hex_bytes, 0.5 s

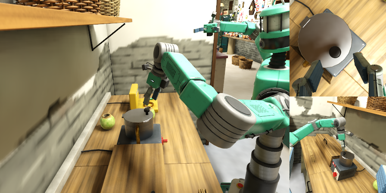R 356 73 1140, -50 7 -86, -86 1 50, 116. L 6 314 727, -30 93 22, 60 0 80, 52. Base. Camera 1476, -2 38 93, 100 6 0

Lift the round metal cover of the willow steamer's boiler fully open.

8008008008008008000007E37CD96280E8027C19A9800800800
